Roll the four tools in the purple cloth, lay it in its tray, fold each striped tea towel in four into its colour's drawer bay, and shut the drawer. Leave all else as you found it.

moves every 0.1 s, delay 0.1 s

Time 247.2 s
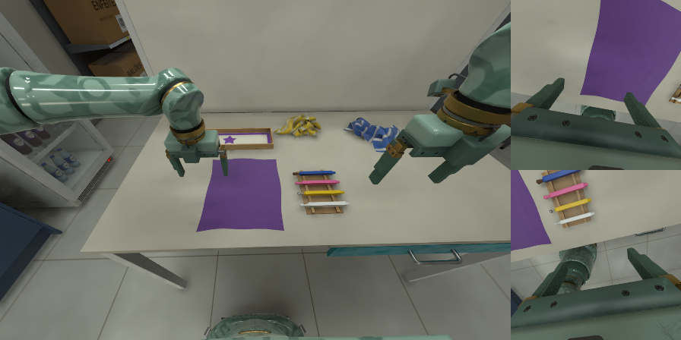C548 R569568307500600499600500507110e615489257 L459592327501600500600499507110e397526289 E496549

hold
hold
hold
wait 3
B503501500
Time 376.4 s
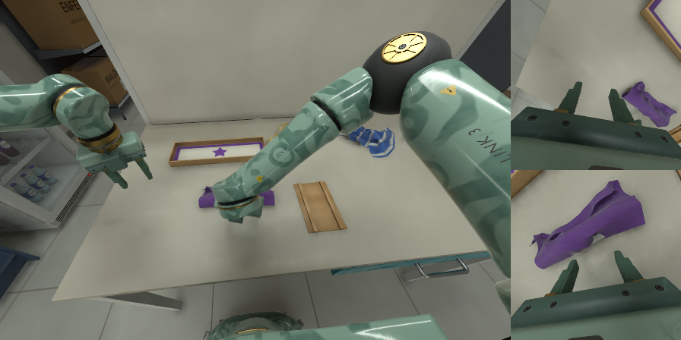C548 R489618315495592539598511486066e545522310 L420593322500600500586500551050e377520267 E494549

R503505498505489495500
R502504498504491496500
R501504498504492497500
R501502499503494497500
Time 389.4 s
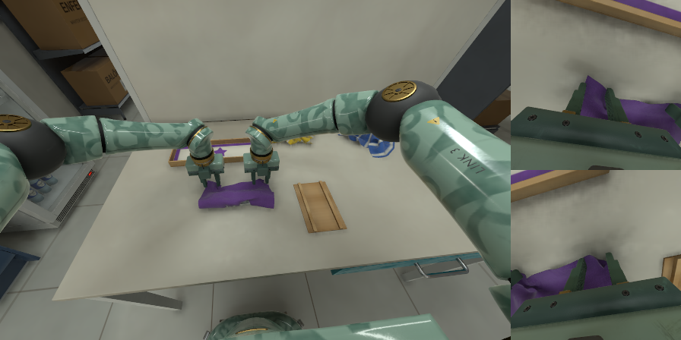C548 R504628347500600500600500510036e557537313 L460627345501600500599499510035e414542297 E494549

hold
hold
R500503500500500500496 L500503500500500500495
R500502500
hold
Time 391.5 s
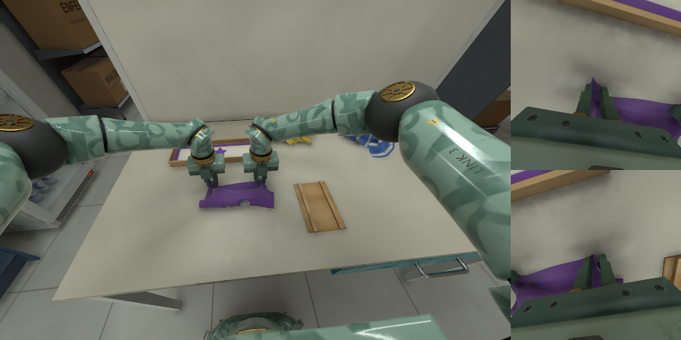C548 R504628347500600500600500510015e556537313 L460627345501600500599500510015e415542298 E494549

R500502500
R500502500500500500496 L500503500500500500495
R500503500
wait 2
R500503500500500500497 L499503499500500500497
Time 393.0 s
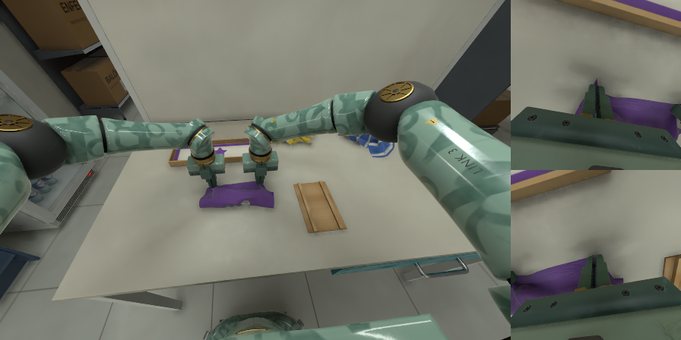C548 R504627347500600500600500510005e557537313 L461627344501600500600499510004e415541297 E494549

hold
hold
R500500500500500500497 L500500500500500500497
hold
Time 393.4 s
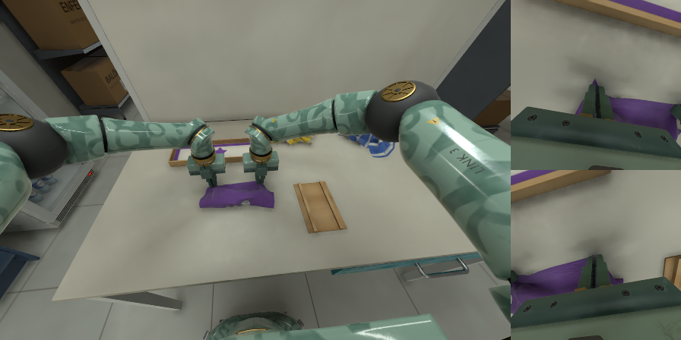C548 R504627347500600500600500510004e557537313 L461627345501600500600499510004e415541297 E494549

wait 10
L500501500
hold
hold
R500497500 L499497499
R500493500 L499493499
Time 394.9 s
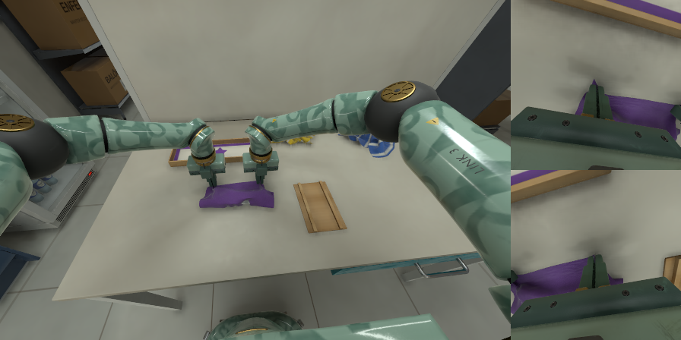C548 R504627347499600500600501510002e556537313 L461627345501600500600499510002e415542297 E494549

R500488500 L500489499
R500486500 L500487499
R500485500 L500485499
R500486500 L500484499
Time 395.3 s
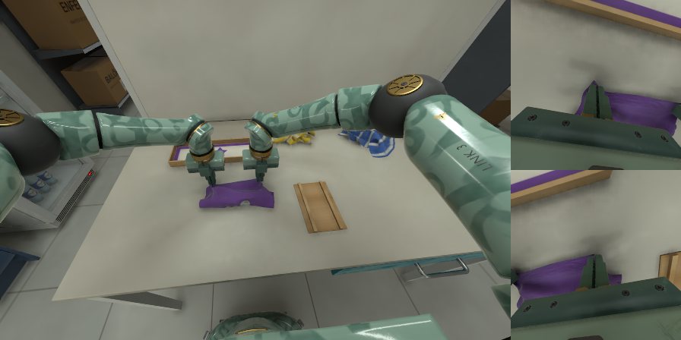C548 R504623348499600500600501509002e557533313 L461623344501600500600499510002e413538297 E494549

R500486499 L500484498
R500485497501500500500 L500485497
R500485495 L500485497501500501500
R500485495501500500500 L501485495502500501500
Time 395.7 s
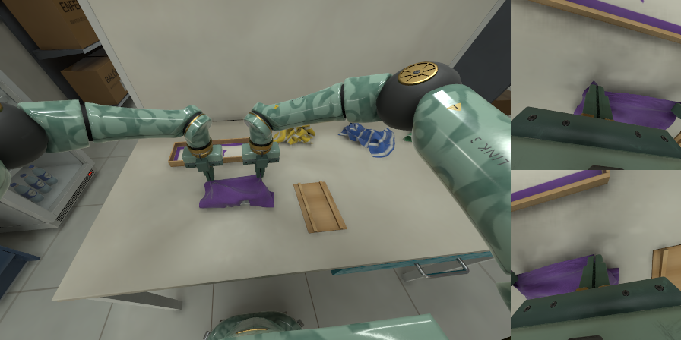C548 R503617347499600500600501509002e558530312 L461617344501600500600499510002e412535296 E494549

R501485493502500500500 L501485494
R501484493502500500500 L501485493502500500500
R501485491502500500500 L501485492502500500500
R500487490502500500500 L501487490502500500500
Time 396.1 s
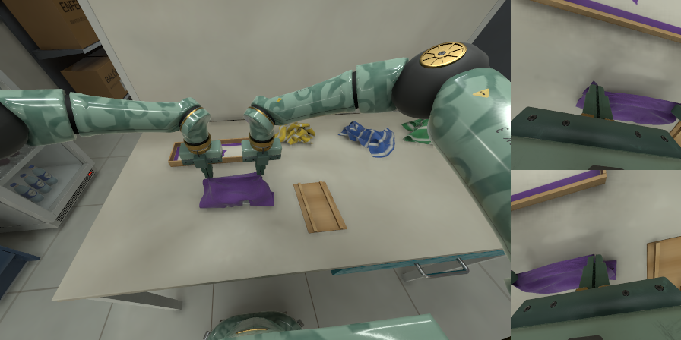C548 R504610344499600503600501509002e562523311 L461610341500600504600500510002e409529295 E494549

R501488490503500500500 L501488489503500500500
R502488489503500500500 L501488487503500500500
R502487487503500500500 L502487484503500500500
R502487485503500500500 L502488481503500501500
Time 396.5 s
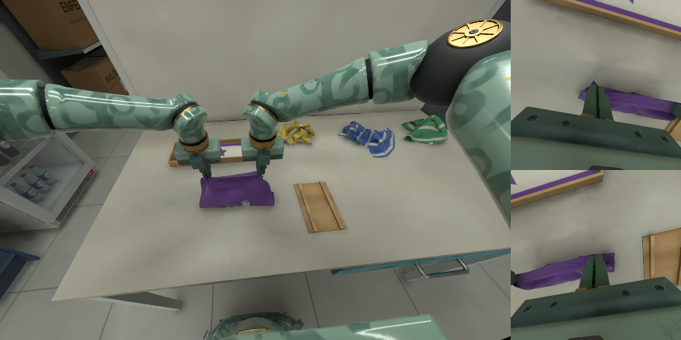C548 R504605340499600508600500509002e565517310 L461605336500600508600499510002e405525292 E494549

R502488483504500501500 L501488480504500501500
R502490482505500501500 L501490479504500501500
R503493482504500500500 L502492480504500500500
R503495483504500500500 L502495480504500500500
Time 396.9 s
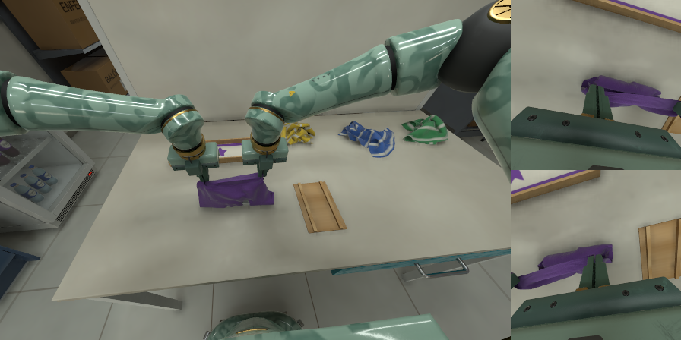C548 R505600333498599514600501509002e568512308 L462600328499599514600500510002e402521289 E494549

R502498482504500500500 L502498481504500501500
R502500482505500500500 L502500481504500501500
R502502481504500500500 L502502481505500501500
R501503481504500500500 L502503481505500500500
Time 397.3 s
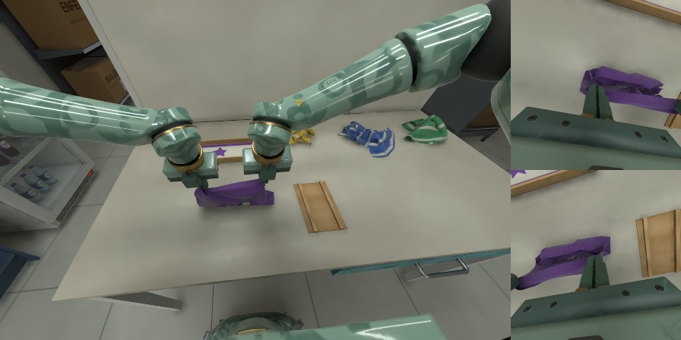C548 R506600326498598521600501509002e569509307 L463600320498598521600499510002e400519288 E494549

R501504481505500500500 L502504481505500500500
R502505481505500500500 L502505482504500501500
R502505481504500501500 L502506483504500501500
R502505483504500501500 L502506483504500501500
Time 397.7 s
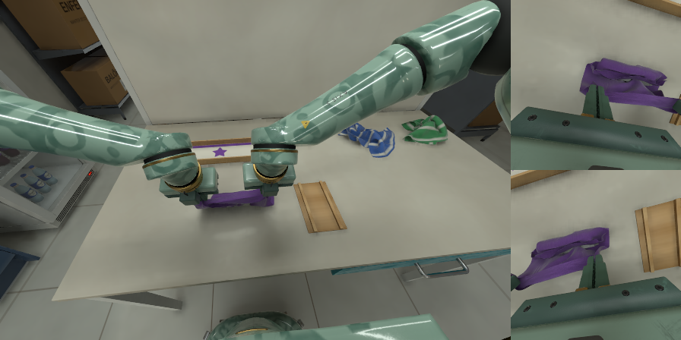C548 R507602318497596527600500509002e567508306 L464602313498596527599500510002e400519288 E494549

R501507484505500500500 L502507483505500500500
R501508485505500500500 L501508484505500500500
R501509486504500500500 L501510485504500500500
R502510486504500500500 L502511486504500501500
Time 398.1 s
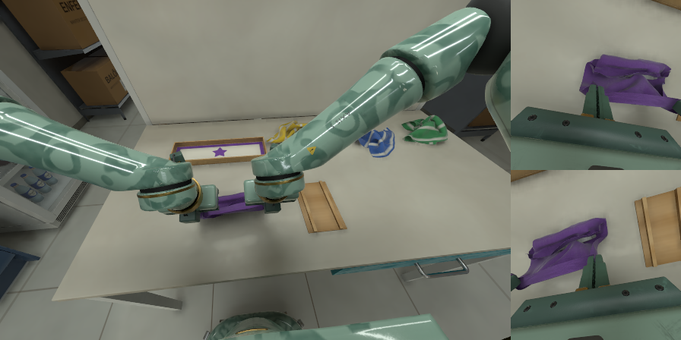C548 R507605312496594533600500509002e564508307 L464604307497594534599499510002e402520289 E494549

R502512486505500501500 L502512486504500501500
R502512487504500501500 L501511487504500501500
R501512488504500500500 L501511488504500500500
R501511490503500500500 L501511490503500500500
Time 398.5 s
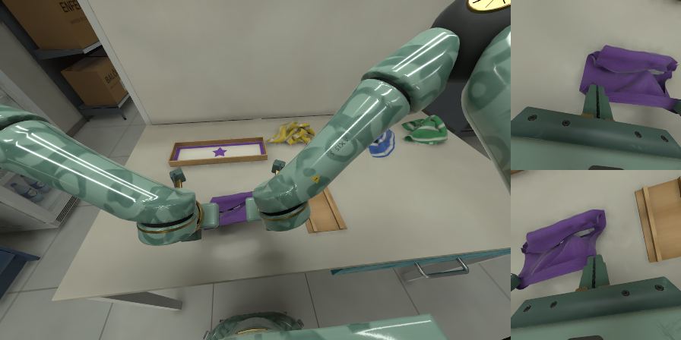C548 R508610306496592540600501509002e557512308 L465610301496592540599500510002e407524293 E494549

R501511492503500500500 L501512492503500501500
R501512493503500500500 L501512493503500501500
R501513494 L501512493
R501513494502499500500 L501512493502501500500e513504506
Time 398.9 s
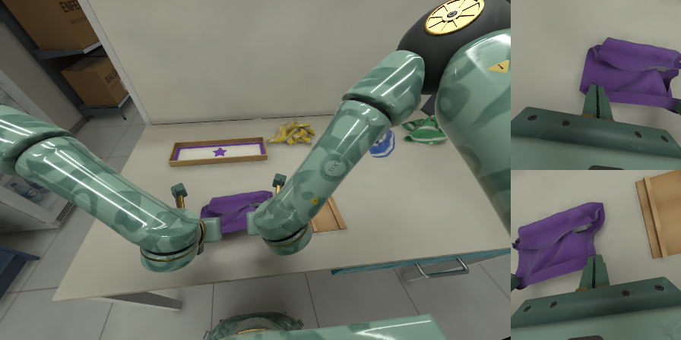C548 R508615303496590543600500509002e553515309 L466615298496590543599500510002e410527295 E494549

R501512495502499500500 L502512494502501500500e526490508
R501510495502500501500 L501510495502500500500e534482507
R500507496 L500507497e530482504
R500505497501500500500 L499505498e522486502
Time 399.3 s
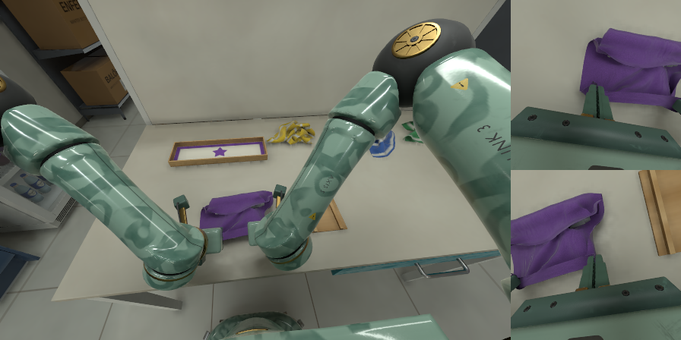C548 R508620301495589546600501510002e549520310 L466620295496589546600499510002e420525298 E494549

L499502499500500500500
hold
hold
hold
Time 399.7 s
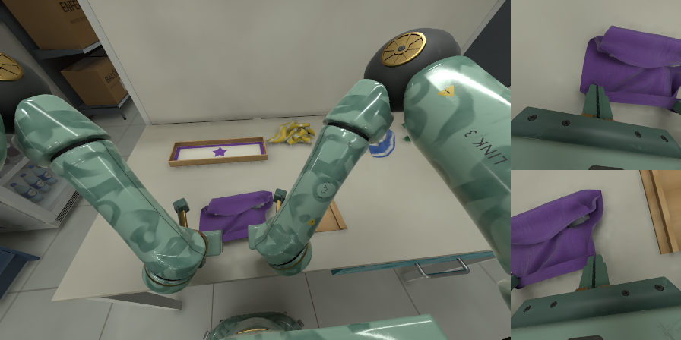C548 R508621300495588546600501510002e547521310 L466621295496588546600499510002e426521298 E494549

hold
hold
hold
hold
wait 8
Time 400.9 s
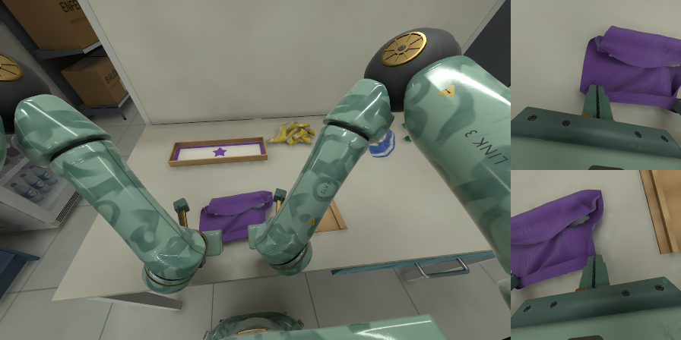C548 R508621300495588546600501510002e547521310 L466621295496588546600499510002e426521298 E494549

R500501499499500500500 L500501499499500500500
R500502499498500500500 L500502498498500500500
R500503498497500500500 L500503498497500500500
R500503497496500499500 L500503498496500500500
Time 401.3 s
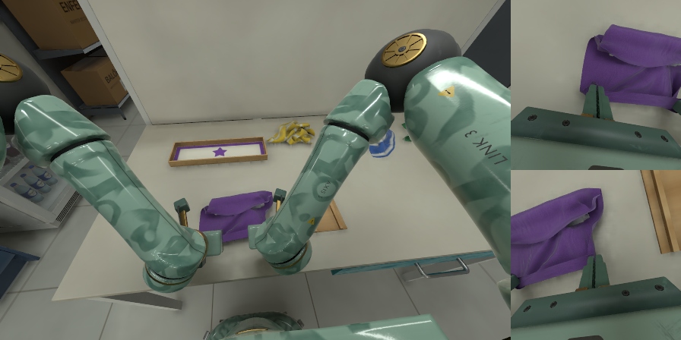C548 R508622300495589545600501510002e548522310 L466621295496589545600499510002e425522298 E494549

R500503497495500499500 L500504498495500500500
R499504497494500500500 L500504498495500499500
R500505497494500500500 L501504498495500499500
R501505497495500499500 L501504498495500499500
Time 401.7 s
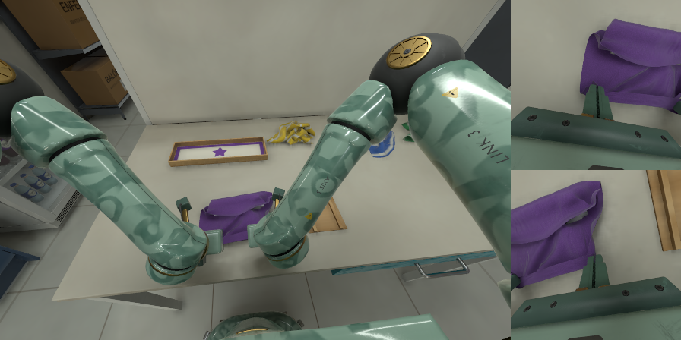C548 R508624299496593538600501510002e551523311 L466623294497592538599499510002e422523298 E494549

R500504497496500499500 L500504498495500500500
R500503498496500500500 L499503499495500500500
R501502498497500500500 L500502499
R501502499498500500500 L500502499498500500500
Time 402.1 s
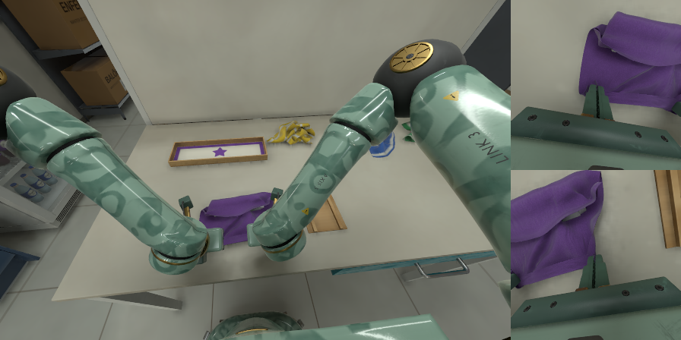C548 R508625298496595532600501510002e553524311 L466625294497595532599500510002e420523297 E494549

hold
hold
hold
R502501499500500499514
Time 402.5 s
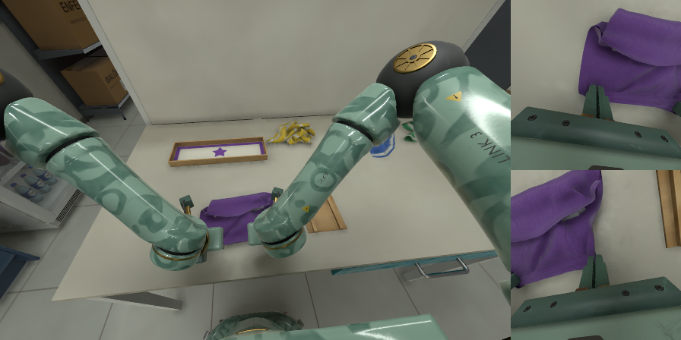C548 R508626298496595531600501510002e554524312 L466625293497595531599500510002e420523297 E494549

R503501499500500499515
R503500499
R504498499499500500507
R504498499 L500500500
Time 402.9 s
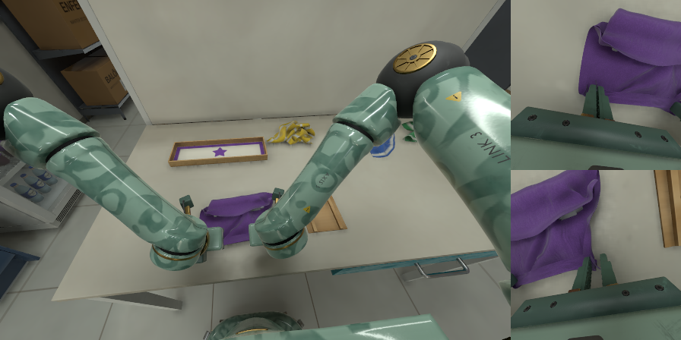C548 R509626298497595531600500510024e554524312 L466625293497595531599500510002e420523297 E494549

R504498499498500500503
R503496500498501500500
R503492500497503500500
R502488500496505500500
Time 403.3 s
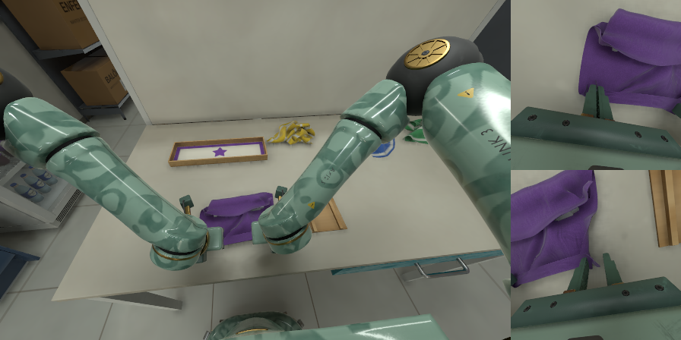C548 R511625298497596528600500509027e557523312 L466625293497595531599500510002e420523297 E494549

R502487501495506501503
R502488501496507502500
R501490501496508502500
R500494502496509501500
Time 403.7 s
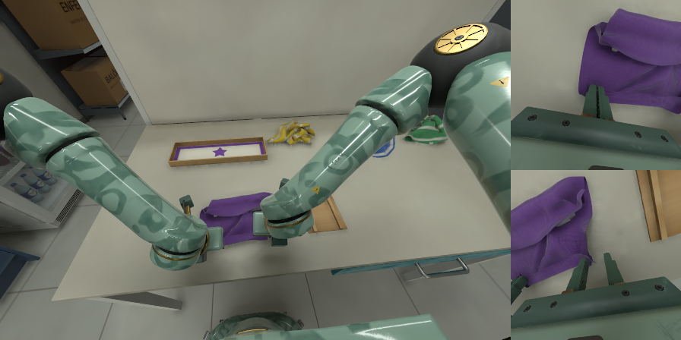C548 R512619298498598522600503499030e562520311 L466625293497595531599500510002e420523297 E494549

R499497503497509501500
R499499503497510502500
R499499504497512502500
R498499505497513502500
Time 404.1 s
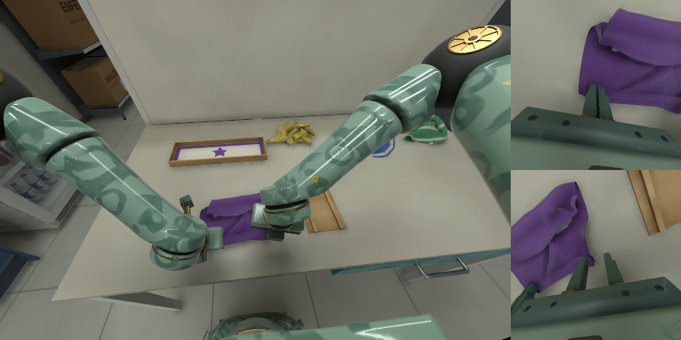C548 R512618299498598517599505484030e566521311 L466625293497595531599500510002e420523297 E494549

R497498506497514502500
R497499507497515502500
R497499507497515502500
R496499508497516502500
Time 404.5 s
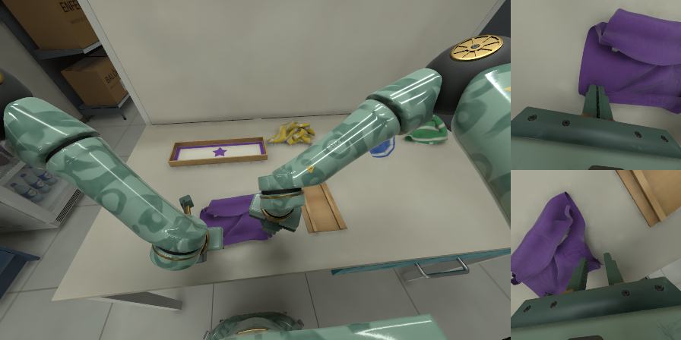C548 R510618302499599513593506464030e569523311 L466625293497595531599500510002e420523297 E494549

R496499509497517501500
R495499509498517501500
R495499509498517502500
R495498509498517502500
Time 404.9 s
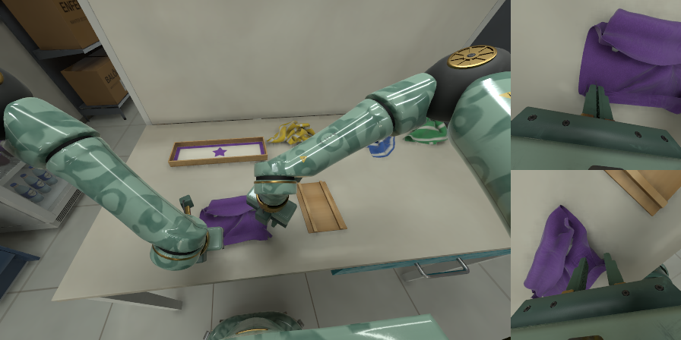C548 R508618306500600509581506442030e570526311 L466625293497595531599500510002e420523297 E494549

R496498510498518501500
R496499510498518501500
R495499510498517501500
R495499509498516501500
